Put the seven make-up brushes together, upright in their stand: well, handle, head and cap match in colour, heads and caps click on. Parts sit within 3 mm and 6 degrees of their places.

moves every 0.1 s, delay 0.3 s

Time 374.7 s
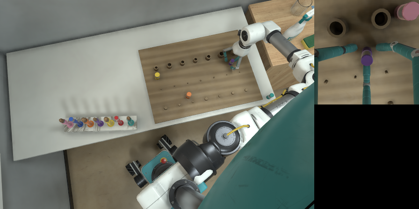C575 R601800387501600503588501452042t500473699i524514699m476514699e635689309

hold
Rt500502500i498499500m502499500
Rt500505500i496498500m504498500
Ri496498500
Rt500505500i496498500m503498500
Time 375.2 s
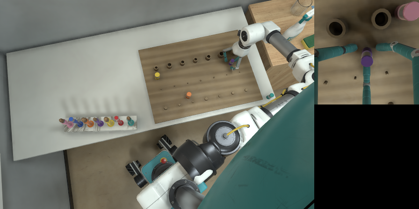C575 R601801387501600502588501452042t500473699i524513699m477514699e635689310

Rt500505500i496498500m503498500
Rt500505500i496498500m503498500
Rt500505500i496498500m503498500
Rt500505500i496498500m503498500
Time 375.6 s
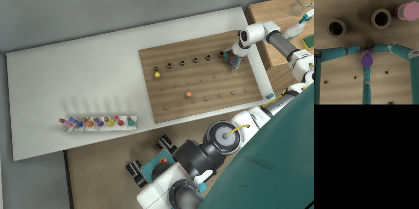C575 R601801387501600502588501452030t500480699i519511699m481511699e635689310

Rt500505500i496498500m503498500
Rt500505500i496498500m503498500
Rt500505500i496497500m503498500
Rt500501499i498498499m502499499
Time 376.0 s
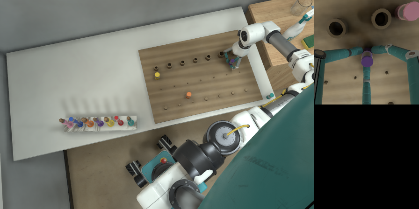C575 R601800387501600502588501452019t500486699i514508699m485509699e635689310

Rt500505498i493496497m507496498
Rt500509496i488493495m512493495
Rt500511496i487492495m514492495
Ri487493495
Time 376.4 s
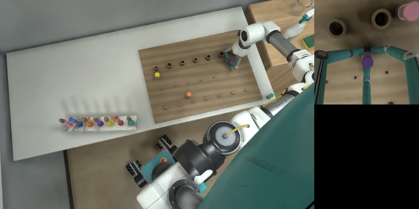C575 R601800387501600502588501452016t500488699i513507699m485508699e635689310

Rt500509497
R500497498
R500494498
R500490498
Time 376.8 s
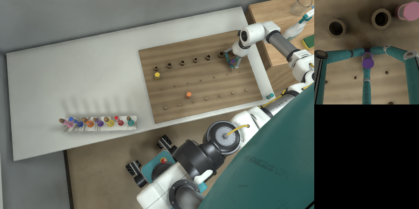C575 R601801387501600502588501452014t500489698i512507699m486508699e635689310

R500487498
R499484498
R499481498
R499478499e502502496
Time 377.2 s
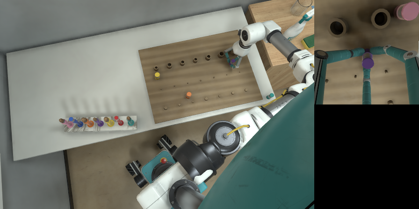C575 R601798387500600503588501452014t500489698i512507699m486508699e636688309

R498476498
R495470497
R489465494
R474465487
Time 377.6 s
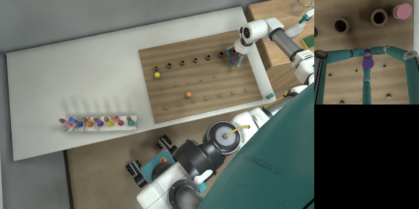C575 R601792387501600503588501452014t500489698i512507699m486508699e637688306

R459470482e499501503
R447477478
R441482476i487494495m514491494
R439487475
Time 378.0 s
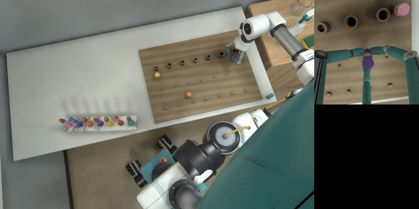C575 R594781384501600503588501452014t500489698i512507699m486508699e638687304

R438489475
R438489475m513492495e487503524
R438488474
R438488474
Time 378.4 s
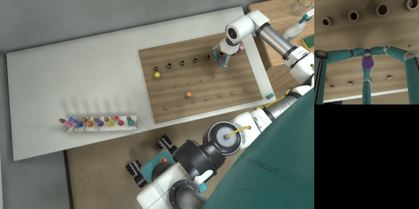C575 R574776376501600503588501452014t500489699i511507699m486508699e635687309

R438489475
R437489475
R437489475
R438488475
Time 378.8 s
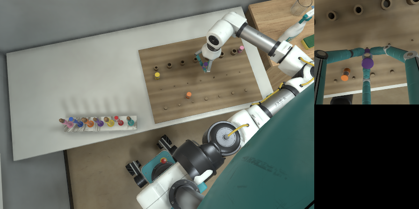C575 R552772369501600503588501452014t500489699i511507699m486508699e629688320

R439487475
R440488473
R441489472e457498536
R440490472
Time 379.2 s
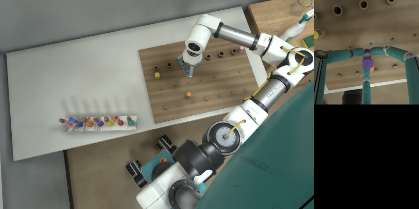C575 R531769361501600503588500452014t500489698i511507699m486508699e618688334

R440488473m514492494
R439488474
R439488475
R438488475e438495525
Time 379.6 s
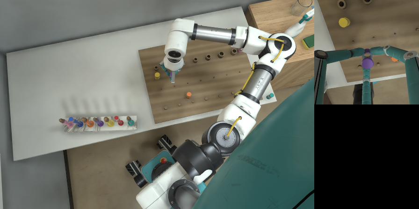C575 R510765353501600503588500452014t500489698i511507699m486508699e601688347

R437488475
R436488475500500501500
R437490475e436495513
R438490475
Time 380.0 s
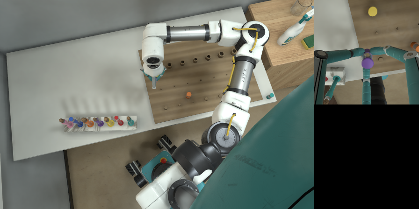C575 R489762345501600503588500452014t500489698i511507699m486508699e578686358

R439489475
R440488474
R441488474
R442489474
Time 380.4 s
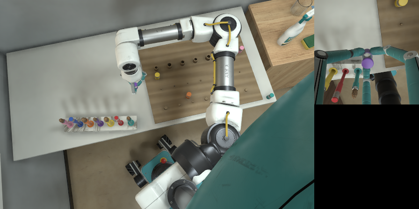C575 R467758338501600502588500452014t500489698i511507699m486508699e554684362

R442490473
R443490469t499508498m515493495e442492486
R446490462
R455491453
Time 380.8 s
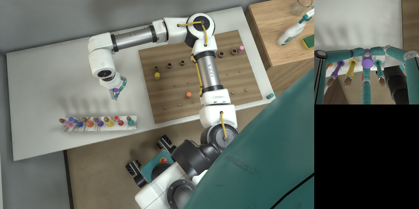C575 R446755330501600502588500452014t500489698i511507699m486508699e532683360

R465494446
R476499447
R484504454
R491511468
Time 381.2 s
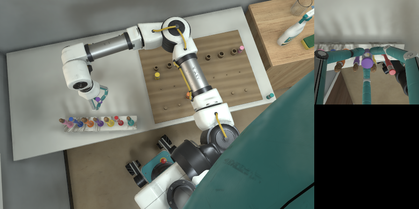C575 R429752316501600502588500452014t500489699i511507699m486508699e512680354

R495515481
R498512491
hold
hold
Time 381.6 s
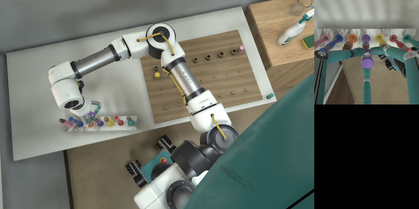C575 R425755304500600503588501452014t500489699i511507699m486508699e503681350

hold
R500502499
R499504499
R499507499501500499500
R499509499
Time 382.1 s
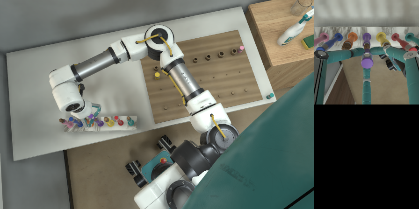C575 R424757303500600502588501452014t500489699i511507699m486508699e503682350

R499510498
R500510498
R500511498
R499512499t499508497i488495495m515491494
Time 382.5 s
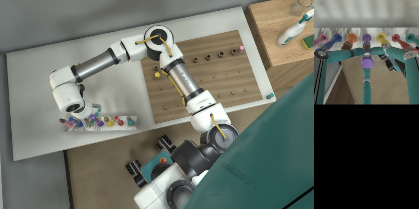C575 R424760303501600503588501452014t500489699i511507699m486508699e502684350

R499512499
R500511499
R500509498i488495496m514492495
R501506498
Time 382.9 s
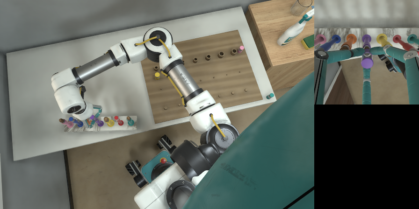C575 R424764303501600503588501452014t500489699i511507699m486508699e502686350

R500503498
hold
hold
hold
